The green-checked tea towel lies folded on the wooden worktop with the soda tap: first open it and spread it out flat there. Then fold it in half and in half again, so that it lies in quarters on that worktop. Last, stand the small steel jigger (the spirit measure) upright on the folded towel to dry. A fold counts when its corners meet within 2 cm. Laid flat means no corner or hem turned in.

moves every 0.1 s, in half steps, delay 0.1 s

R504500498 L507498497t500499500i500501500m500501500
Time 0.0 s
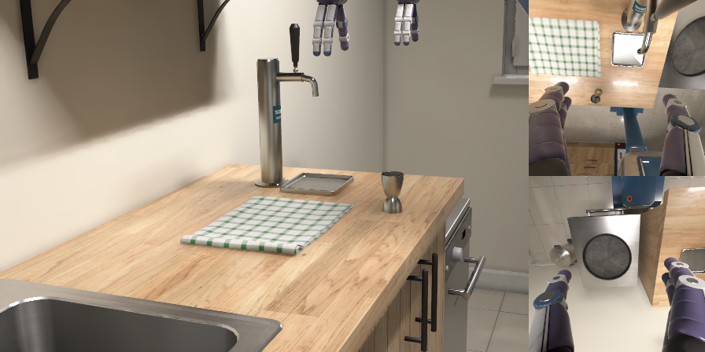C513 R593526740500600499458499409126t500425646i512574647m488574647e672459703 L535523648500600500542500591126t500575645i512426647m488426647e612467610

L508504491t500488500i500512500m500512500
L514520483i500512500m500512500
L520538470t500489500i500511500m500511500
L526548462501500498500t500493499i500511499m500511499
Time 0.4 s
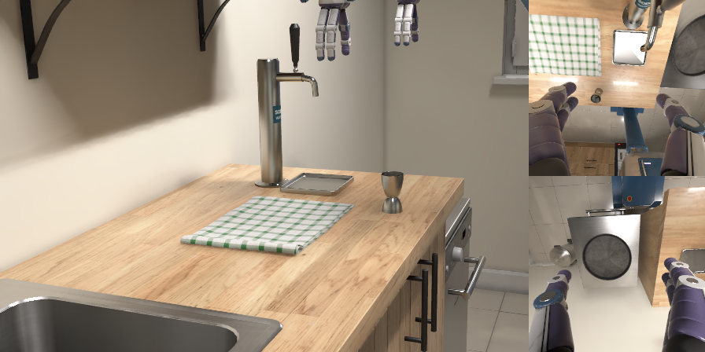C513 R593526740500600499458499409126t500425646i512574647m488574647e672459703 L536526646500600500542500591110t500564646i512437647m488437647e613466608

R507498497 L529552457t500494500i500511500m500511500
L530554455501500498500t500494500i500511500m500511500
L529552457t500494500i500512500m500512500
L529554457499500497500t500493500i500512500m500512500
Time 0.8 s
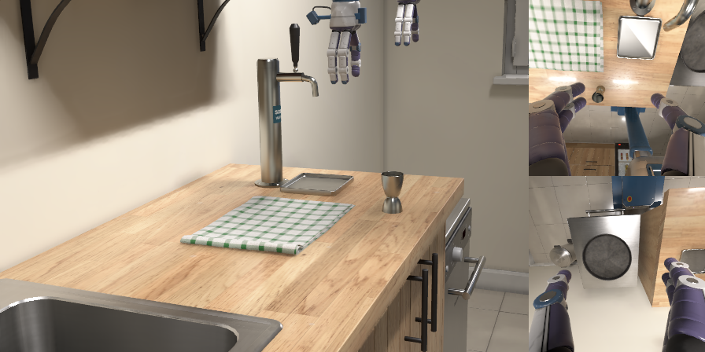C513 R593526740500600499458499409126t500425646i512574647m488574647e672459703 L541538637502600501542498591091t500557646i512449647m488449647e617462602

L529554457t500492500i500505500m500505500
L527556456499500497500t500491500i500505500m500505500
L527554456498500496500t500491500
R504498498 L529552457499500494500t500502500i500501500m500501500
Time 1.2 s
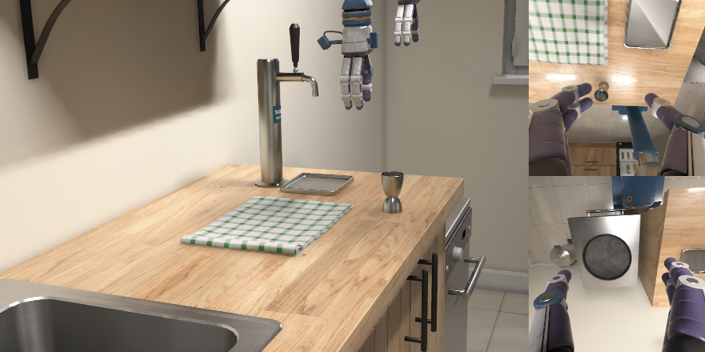C513 R593526740500600499458499409126t500425646i512574647m488574647e672459703 L546550628504600501542498591073t500548646i512458647m488458647e618461594

L529554457499500494500t500496500i500507500m500507500
L529554457498500496500t500497500i500501500m500501500
L527554456
L527552456500500500500i500500499m500500499
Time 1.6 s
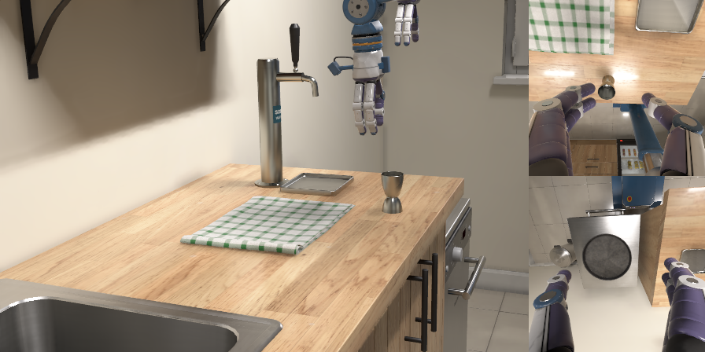C513 R593526740500600499458499409126t500425646i512574647m488574647e672459703 L552562620507600500542497591065t500544646i512462647m488462647e615462586

L526546457t500498500i500499500m500499500
L525540464501500503500i500499500m500499500
L518526473
hold
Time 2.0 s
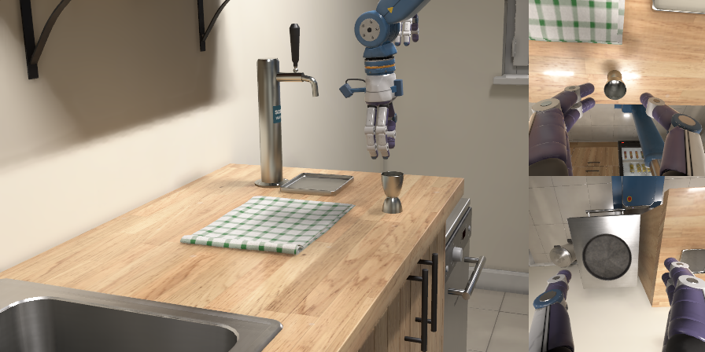C513 R593526740500600499458499409126t500425646i512574647m488574647e672459703 L556572613506600501542496591064t500542646i512461646m488461646e612464575

hold
hold
hold
L504498493
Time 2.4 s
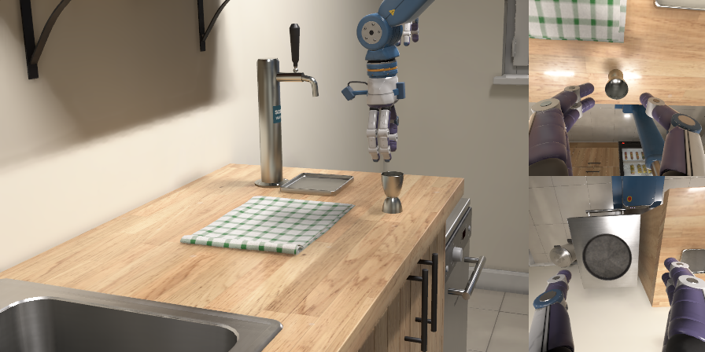C513 R593526740500600499458499409126t500425646i512574647m488574647e672459703 L557572612506600501542497591064t500541646i512460646m488460646e612465573

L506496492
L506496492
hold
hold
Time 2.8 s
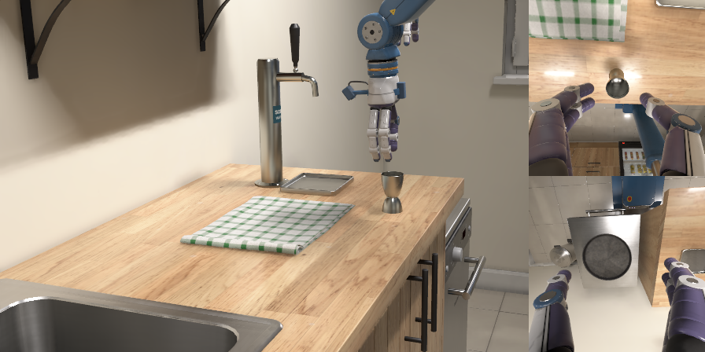C513 R593526740500600499458499409126t500425646i512574647m488574647e672459703 L557572612506600501542497591064t500541646i512460646m488460646e612465572

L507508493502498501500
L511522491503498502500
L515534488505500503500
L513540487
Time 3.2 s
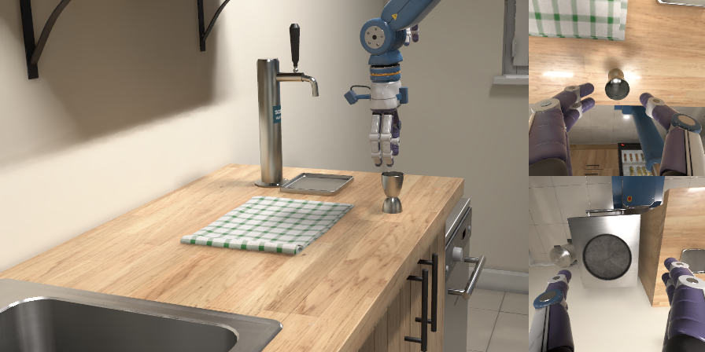C513 R593526740500600499458499409126t500425646i512574647m488574647e672459703 L558575611505600503542495591064t500541646i512460646m488460646e611466570

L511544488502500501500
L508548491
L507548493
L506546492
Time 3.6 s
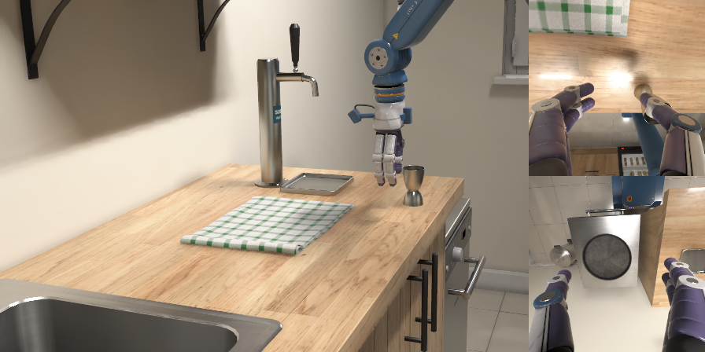C513 R593526740500600499458499409126t500425646i512574647m488574647e672459703 L559585610505600504542495590064t500541646i512460646m488460646e606469568

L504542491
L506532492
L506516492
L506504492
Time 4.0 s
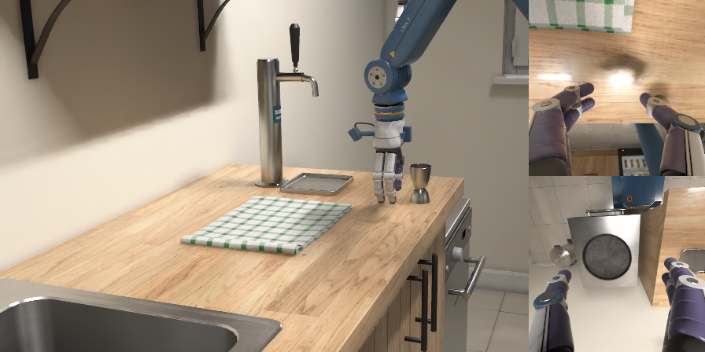C513 R593526740500600499458499409126t500425646i512574647m488574647e672459703 L559594610505600504542495590064t500541646i512460646m488460646e601473570

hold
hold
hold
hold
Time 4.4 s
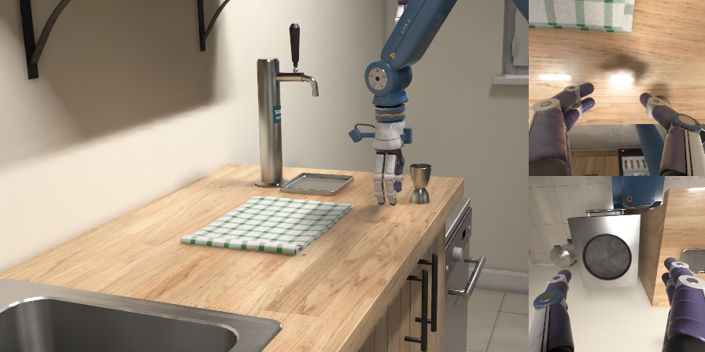C513 R593526740500600499458499409126t500425646i512574647m488574647e672459703 L559594610504600504542495590064t500541646i512460646m488460646e600473570

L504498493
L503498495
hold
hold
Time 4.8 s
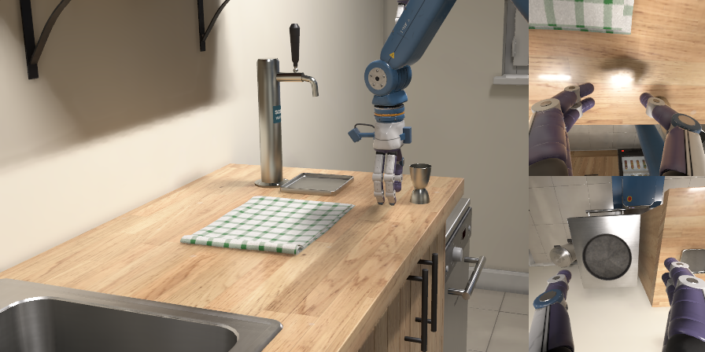C513 R593526740500600499458499409126t500425646i512574647m488574647e672459703 L559594611504600504542495591064t500541646i512460646m488460646e600473571

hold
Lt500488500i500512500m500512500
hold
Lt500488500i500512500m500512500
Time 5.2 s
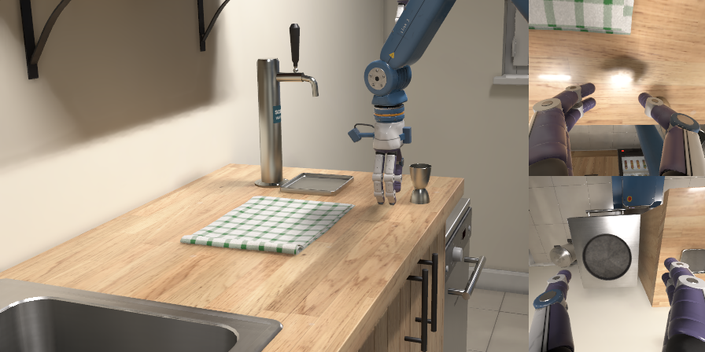C513 R593526740500600499458499409126t500425646i512574647m488574647e672459703 L559594611504600504542495591054t500536646i512465647m488465647e600473571

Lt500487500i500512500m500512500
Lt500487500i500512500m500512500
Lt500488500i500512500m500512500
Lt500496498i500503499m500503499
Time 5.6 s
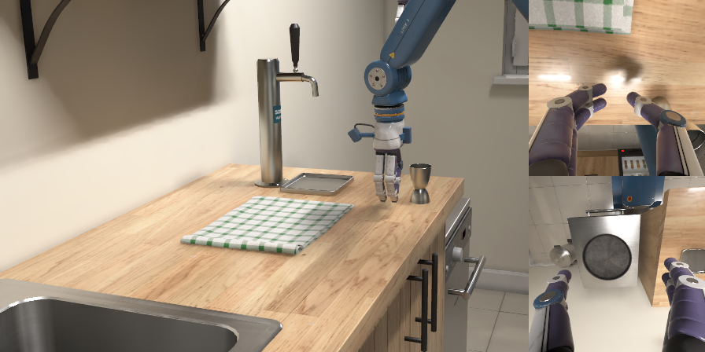C513 R593526740500600499458499409126t500425646i512574647m488574647e672459703 L559594611504600504542495590024t500521646i512479647m488479647e600473571

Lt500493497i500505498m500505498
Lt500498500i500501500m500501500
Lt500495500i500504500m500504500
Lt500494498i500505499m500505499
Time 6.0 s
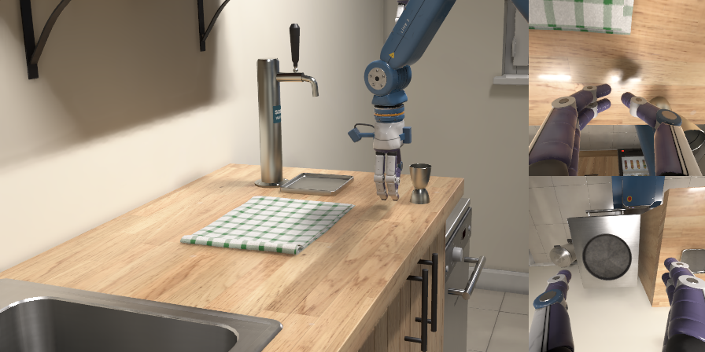C513 R593526740500600499458499409126t500425646i512574647m488574647e672459703 L559594611504600504542495590013t500515645i512484646m488484646e600473571

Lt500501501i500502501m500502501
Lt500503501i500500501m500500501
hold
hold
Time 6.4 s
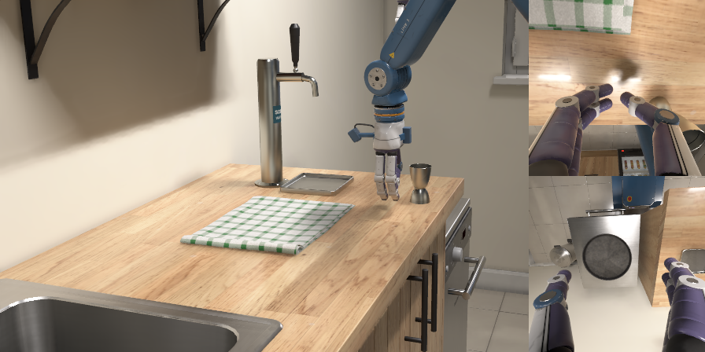C513 R593526740500600499458499409126t500425646i512574647m488574647e672459703 L559594611504600504542495590011t500514645i512486647m488486647e600473571

hold
L503496499t500512500i500488500m500488500
L498494511t500524500i500478500m500478500
L493490522t500524500i500477500m500478500
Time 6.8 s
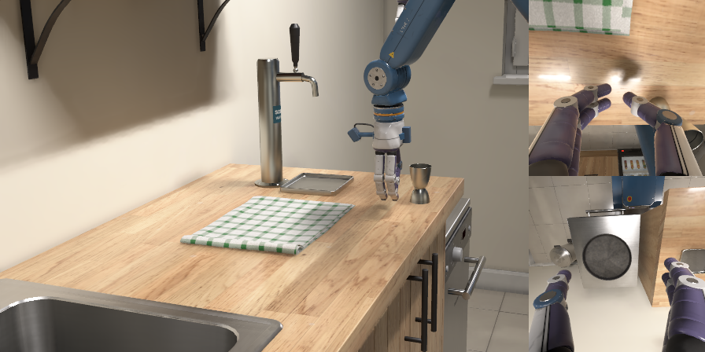C513 R593526740500600499458499409126t500425646i512574647m488574647e672459703 L559594612504600504542495591022t500520645i512481647m488481647e600473572

L494490527501500503500i500483500m500483500
L492488530
L494490530
L500492529
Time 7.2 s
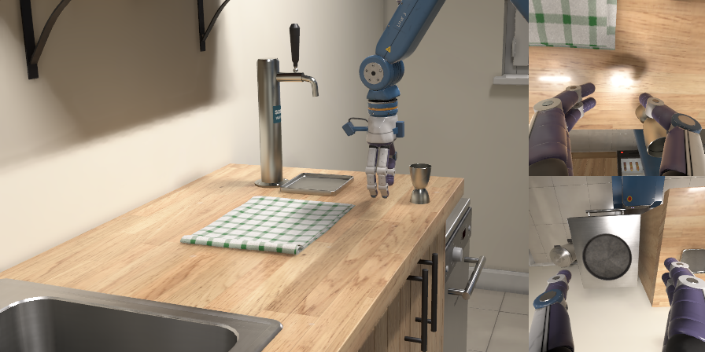C513 R593526740500600499458499409126t500425646i512574647m488574647e672459703 L556592619503600504542495590062t500540645i512461647m488461647e601470583

L508494527
L514498526
L520500528
L520500528
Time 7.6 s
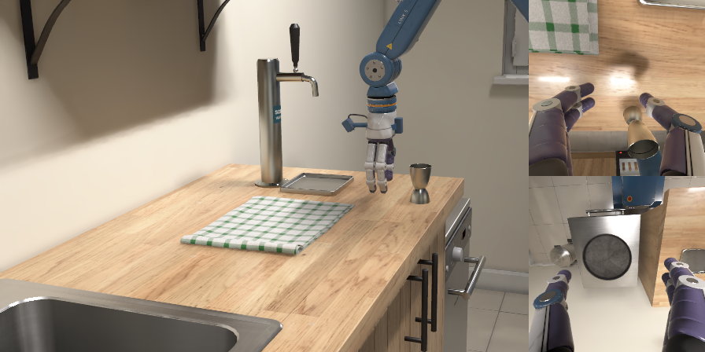C513 R593526740500600499458499409126t500425646i512574647m488574647e672459703 L557591625503600504542495590063t500541645i512461647m488461647e604469595

L519498529
L518500524
L515500520
hold
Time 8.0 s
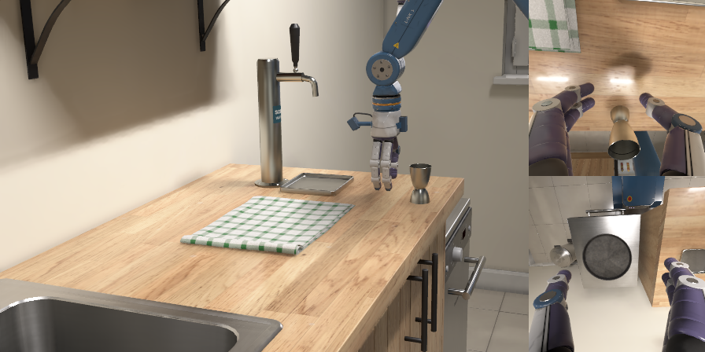C513 R593526740500600499458499409126t500425646i512574647m488574647e672459703 L561592631503600504542496591063t500541645i512461647m488461647e608468605

hold
hold
hold
hold
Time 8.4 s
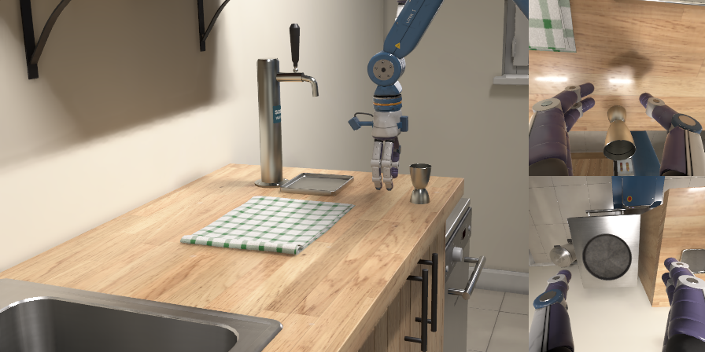C513 R593526740500600499458499409126t500425646i512574647m488574647e672459703 L561592632503600504542495591063t500541645i512461647m488461647e609468607

L504496501
hold
L506498499
hold
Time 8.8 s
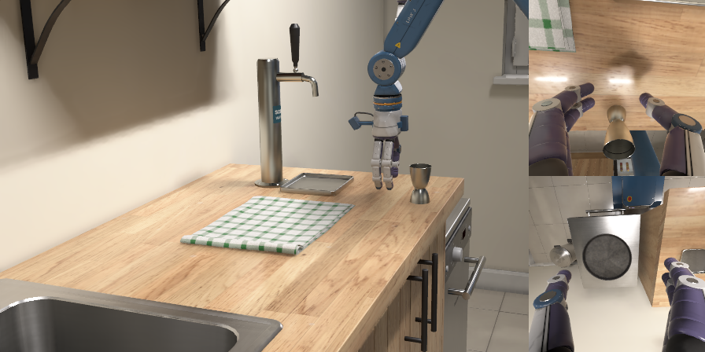C513 R593526740500600499458499409126t500425646i512574647m488574647e672459703 L561592632503600504542495591063t500541645i512461647m488461647e609468607

hold
hold
L515500496
L526506491
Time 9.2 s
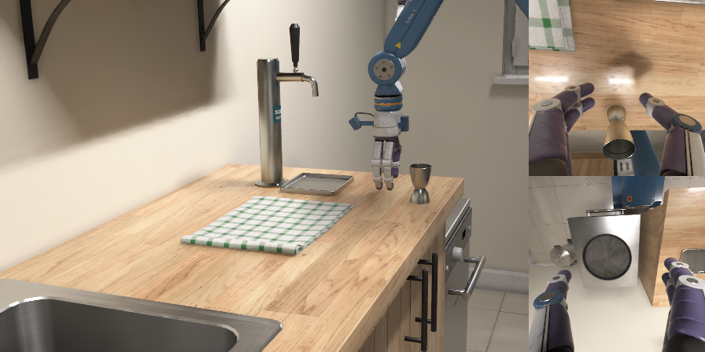C513 R593526740500600499458499409126t500425646i512574647m488574647e672459703 L562592632503600504542495591063t500541645i512461647m488461647e609468607

L535510487
L541512486
L542510485
L539506485
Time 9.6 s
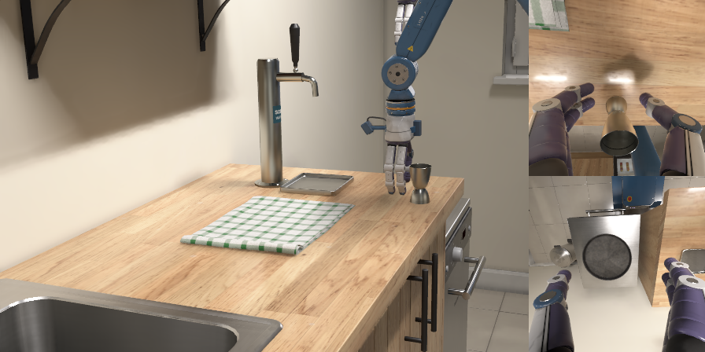C513 R593526740500600499458499409126t500425646i512574647m488574647e672459703 L569594629503600504542495591063t500541645i512461647m488461647e611467608

L535502487
L532502488
L528500490
L523500491
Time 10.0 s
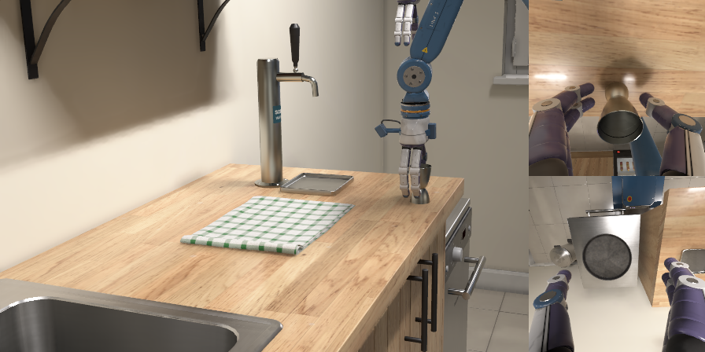C513 R593526740500600499458499409126t500425646i512574647m488574647e672459703 L575595627503600504542495591063t500541645i512461647m488461647e614465608

hold
hold
hold
L504498501
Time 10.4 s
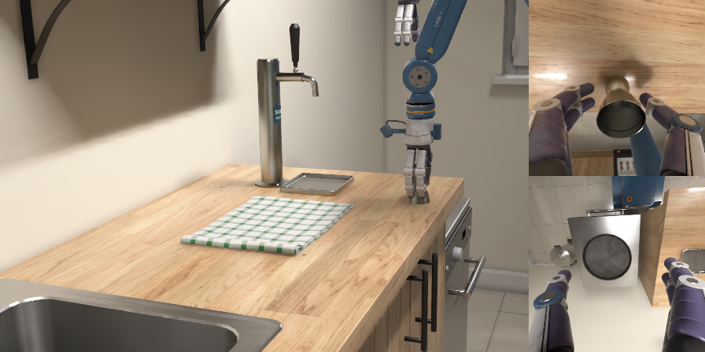C513 R593526740500600499458499409126t500425646i512574647m488574647e672459703 L577595626503600504542495591063t500541645i512461647m488461647e615464607

Lt500494500i500506500m500506500
Lt500488500i500512500m500512500
Lt500488500i500512500m500512500
Lt500488500i500513500m500513500
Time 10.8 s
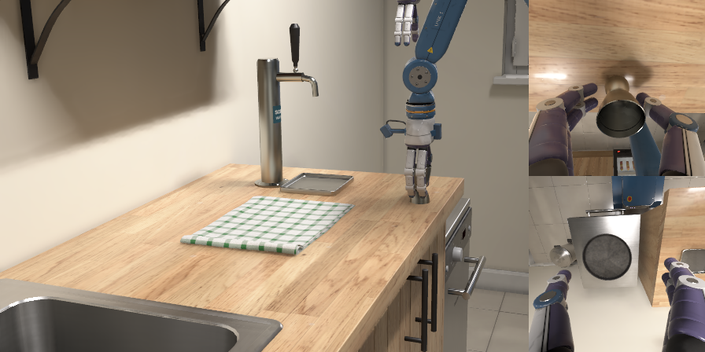C513 R593526740500600499458499409126t500425646i512574647m488574647e672459703 L577595626503600504542495591049t500534645i512467647m488467647e615464607

Lt500488500i500513500m500513500
Lt500488500i500513500m500513500
Lt500498499i500502499m500502499
Lt500495498i500505498m500504498
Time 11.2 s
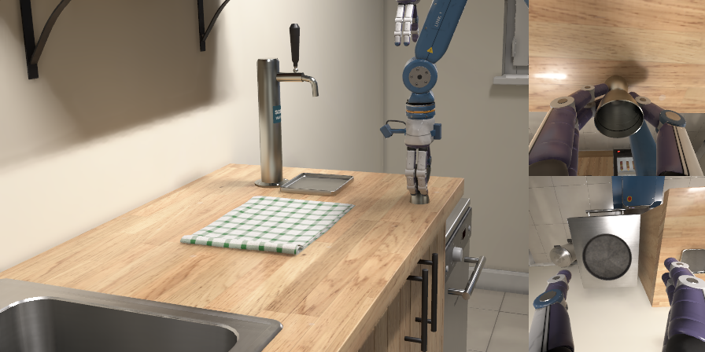C513 R593526740500600499458499409126t500425646i512574647m488574647e672459703 L577595626503600504542495591022t500521646i512481647m488482647e615464607

Lt500493497i500507497m500505498
Lt500491498m500506498
Lt500493498i500507498
Li500508498
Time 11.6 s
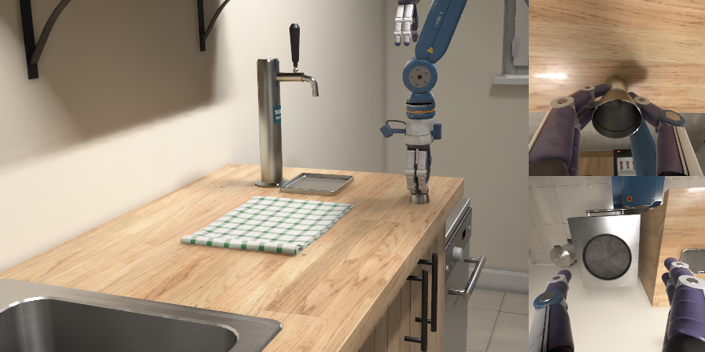C513 R593526740500600499458499409126t500425646i512574647m488574647e672459703 L577595626503600504542495591019t500519645i512481646m488484645e615464607

Lt500496499i500506499m500501500
hold
hold
hold
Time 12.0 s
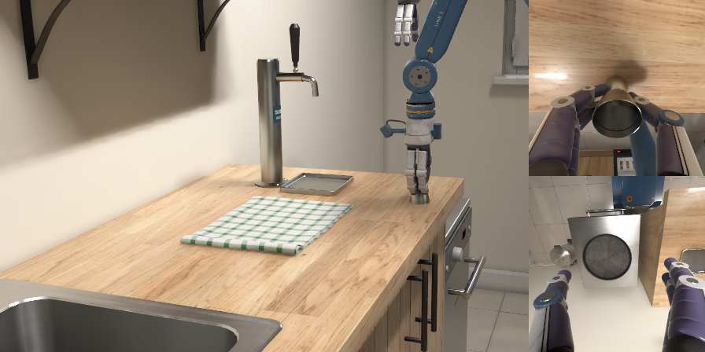C513 R593526740500600499458499409126t500425646i512574647m488574647e672459703 L577595626503600504542495591020t500519645i512481647m488484646e615464607

hold
L503500502
hold
hold
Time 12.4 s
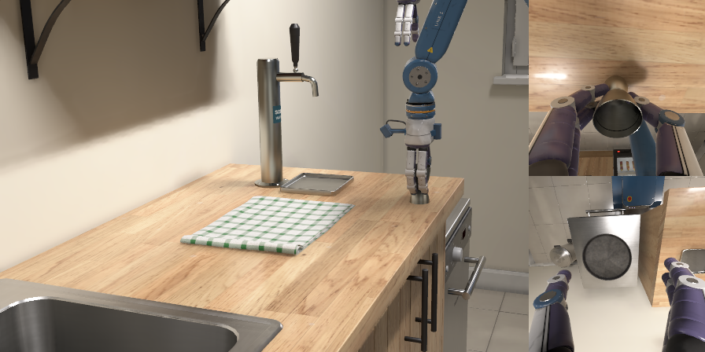C513 R593526740500600499458499409126t500425646i512574647m488574647e672459703 L577595626503600504542495591020t500519645i512481647m488484646e615464608

L500486507t500494498i500507498m500503499
L494474513
L483470529501500498500t500494498i500507498m500504499
L471476546m500503499
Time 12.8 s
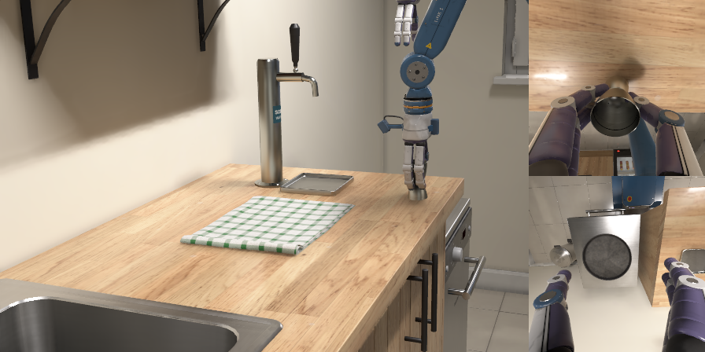C513 R593526740500600499458499409126t500425646i512574647m488574647e672459703 L576592628503600504542495591019t500519645i512481647m488485646e617464609

L459486561t500495499i500506498m500502500
L450494570
L449498572503500499500t500494498i500507498m500503499
L451500569t500493498
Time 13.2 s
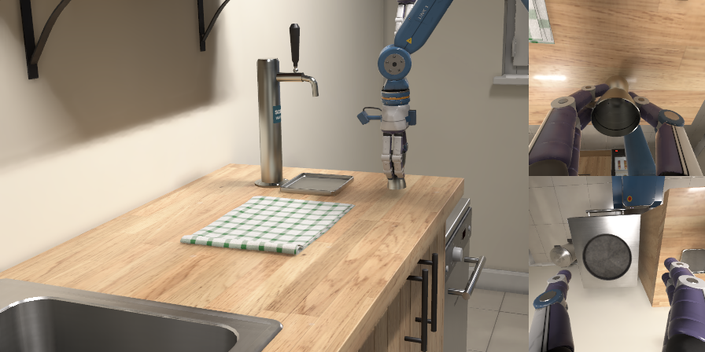C513 R593526740500600499458499409126t500425646i512574647m488574647e672459703 L566590641504600504542495591019t500519645i512481647m488485646e618467619

L455502564503500499500i500508497m500504498
L460504555503500499500
L473512540t500492497i500509497
L486520524m500504499
